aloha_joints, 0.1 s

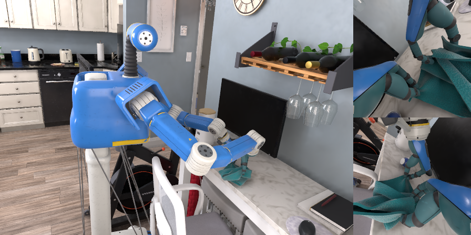R joints 34 59 -33 89 85 -66 -38, 578 -281 980, -5 -7 -100, 51 85 -9, 48, tips 15 15 124, 21 79 125, 4 78 125. L joints 53 0 -54 74 11 -78 58, 585 -166 963, 3 -1 -100, -98 19 -3, 0, tips 15 -37 125, 21 -50 125, 5 -51 126. Torso joints 730. Base. Camera -120 -1244 1654, 30 89 -35, 95 -30 6
[0.925, 0.006, -0.942, 1.292, 0.198, -1.354, 1.007, 0.00, 0.015, -0.037, 0.125, 0.021, -0.050, 0.125, 0.005, -0.051, 0.126, 0.589, 1.022, -0.568, 1.552, 1.486, -1.155, -0.655, 0.51, 0.015, 0.015, 0.124, 0.021, 0.079, 0.125, 0.004, 0.078, 0.125, 0.730, 0.000, 0.000, 0.000]

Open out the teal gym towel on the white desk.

[0.925, 0.006, -0.942, 1.292, 0.198, -1.354, 1.007, 0.00, 0.019, -0.070, 0.110, 0.019, -0.029, 0.115, 0.005, -0.039, 0.119, 0.593, 1.017, -0.570, 1.545, 1.485, -1.155, -0.657, 0.50, 0.015, 0.015, 0.125, 0.021, 0.079, 0.125, 0.004, 0.078, 0.126, 0.730, 0.000, 0.000, 0.000]
